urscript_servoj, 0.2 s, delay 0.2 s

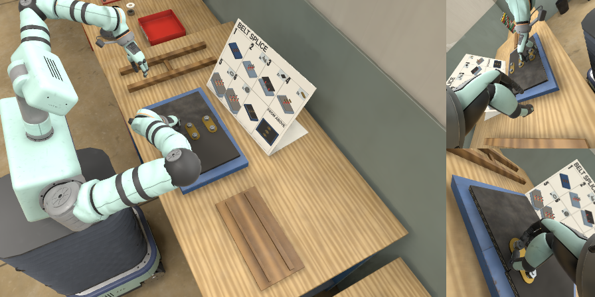R joints 121 46 -98 127 76 -72 115, 445 14 896, 2 1 -100, 89 45 2, 14, tips 14 20 91, 14 58 92, 5 37 62. L joints 119 106 -93 125 143 -63 -10, 427 247 1000, 0 -1 -100, -43 90 -1, 17, tips 13 -19 104, 13 -60 105, 5 -37 62. Torso joints 157. Base. Camera 287 -716 1887, 25 50 -83, 90 -44 0
servoj([2.1038, 0.8050, -1.7143, 2.2161, 1.3192, -1.2491, 2.0012]) # right
rq_move(209) # right
set_thumb([0.014, 0.020, 0.091]) # right
set_index([0.014, 0.058, 0.092]) # right
set_middle([0.005, 0.037, 0.062]) # right
servoj([2.0689, 1.8419, -1.6277, 2.1893, 2.4959, -1.1020, -0.1820]) # left
rq_move(200) # left
set_thumb([0.013, -0.019, 0.104]) # left
set_index([0.013, -0.060, 0.105]) # left
set_middle([0.005, -0.037, 0.062]) # left
set_torso([0.157])
set_base([0.000, 0.000, 0.0000])

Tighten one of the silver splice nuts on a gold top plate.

servoj([2.1096, 0.8069, -1.7138, 2.2191, 1.3276, -1.2528, 2.0005]) # right
rq_move(208) # right
set_thumb([0.014, 0.021, 0.091]) # right
set_index([0.014, 0.059, 0.092]) # right
set_thumb([0.013, -0.018, 0.104]) # left
set_middle([0.005, -0.036, 0.062]) # left
